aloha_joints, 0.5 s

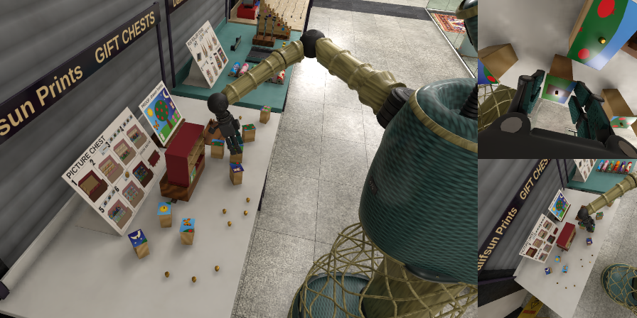R joints 101 69 59 104 102 86 36, 589 -466 82, -37 2 -93, -7 -100 0, 56. Torso joints 705. Base. Camera 621 647 987, -3 -75 -66, -100 0 5
[1.755, 1.199, 1.028, 1.819, 1.778, 1.503, 0.624, 0.50, 0.705, 0.000, 0.000, 0.000]

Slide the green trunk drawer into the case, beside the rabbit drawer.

[1.755, 1.198, 1.028, 1.818, 1.780, 1.503, 0.623, 0.32, 0.705, 0.000, 0.000, 0.000]
